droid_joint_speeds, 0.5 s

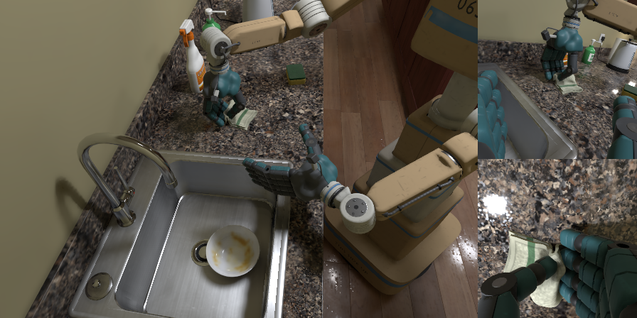R joints 34 35 60 -148 98 -142, 578 -475 911, -1 1 -100, 71 -71 -1, 2, tips 0 -14 177, 43 14 183, 14 14 183, -14 14 183, -43 14 183. L joints 47 -4 27 91 -74 -5, 595 -168 989, 0 -99 -11, -97 -2 23, 156, tips 0 97 180, 43 -93 183, 14 -93 183, -14 -93 183, -43 -93 183. Torso joints 636. Camera 974 258 1650, -32 -56 -77, -81 58 -8

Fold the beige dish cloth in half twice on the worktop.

[-0.08, 0.05, 0.33, 0.00, 0.09, 0.09, 1.00, 0.000, 0.000, 0.000, 0.000, 0.000, 0.000, 0.000, 0.000, 0.000, 0.000, 0.000, 0.000, 0.000, 0.000, 0.000, 0.00, 0.00, 0.00, 0.00, 0.00, 0.00, 0.00, 0.000, 0.000, 0.000, 0.000, 0.000, 0.000, 0.000, 0.000, 0.000, 0.000, 0.000, 0.000, 0.000, 0.000, 0.000, 0.000]
